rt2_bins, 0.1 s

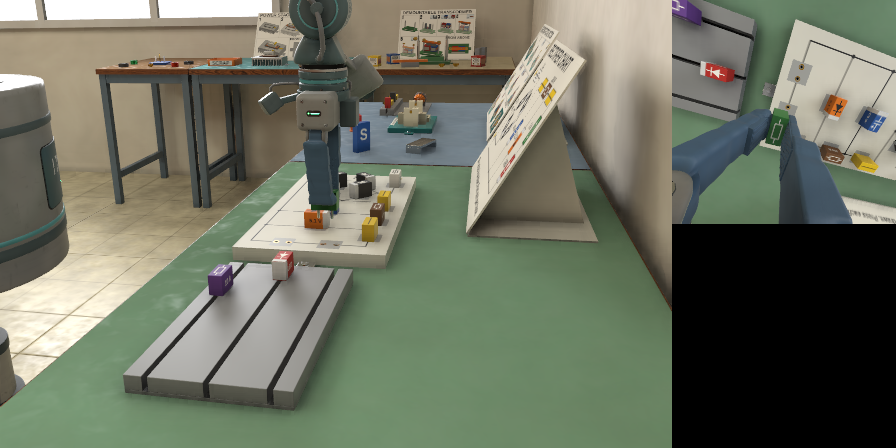R 520 -227 94, 0 1 -100, 53 85 1, 17. Base. Camera 221 -1076 356, 33 89 -32, 94 -35 -2

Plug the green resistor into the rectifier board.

0 130 130 125 128 128 128 255 128 128 128
